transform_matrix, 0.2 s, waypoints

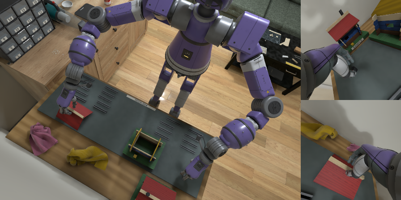R 542 -416 81, 7 0 -100, 99 -7 7, 24, tips 15 27 124, 24 67 126, 7 66 125, -10 40 66. L 528 262 45, 7 -2 -100, -96 25 -8, 27, tips 15 -26 124, 24 -68 125, 7 -68 126, -10 -40 66. Base. Camera 739 54 970, -46 -13 -88, -45 89 11
right matrix: 0.069 0.995 0.073 0.542 0.998 -0.069 -0.002 -0.416 0.003 0.073 -0.997 0.081; gripper: 0.024; thumb: 0.015 0.027 0.124; index: 0.024 0.067 0.126; middle: 0.007 0.066 0.125; ring: -0.010 0.040 0.066
left matrix: -0.255 -0.964 0.071 0.528 -0.967 0.254 -0.024 0.262 0.005 -0.075 -0.997 0.045; gripper: 0.027; thumb: 0.015 -0.026 0.124; index: 0.024 -0.068 0.125; middle: 0.007 -0.068 0.126; ring: -0.010 -0.040 0.066
base: 0.000 0.000 0.000

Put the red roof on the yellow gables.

right matrix: 0.069 0.995 0.073 0.542 0.998 -0.069 -0.002 -0.416 0.004 0.072 -0.997 0.076
left matrix: -0.255 -0.964 0.071 0.528 -0.967 0.254 -0.024 0.262 0.005 -0.075 -0.997 0.046; index: 0.024 -0.067 0.125; ring: -0.010 -0.040 0.065
